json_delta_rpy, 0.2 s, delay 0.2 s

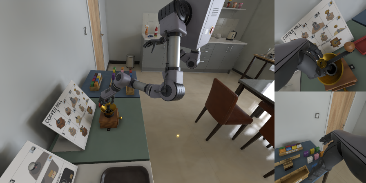R 441 -205 409, 29 49 -82, 96 -13 27, 96, tips 15 -12 123, 26 105 124, 5 106 125, -16 106 122, -40 102 103. L 285 446 191, 0 -1 -100, -64 -77 1, 36, tips 15 -21 124, 23 -72 126, 5 -72 126, -11 -40 66, -27 -38 60. Base. Camera -267 833 759, 50 -65 -57, -76 -65 6

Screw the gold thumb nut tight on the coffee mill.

{"left": {"position": {"x": 0.3, "y": 0.5, "z": -0.4}, "rotation": {"roll": -0.1, "pitch": 0.1, "yaw": 23.2}, "grip": 0.09, "thumb": {"thumb_x": -0.1, "thumb_y": -0.3, "thumb_z": -0.2}, "index": {"index_x": -0.4, "index_y": 2.2, "index_z": 0.1}, "middle": {"middle_x": 0.0, "middle_y": 2.3, "middle_z": 0.1}}}
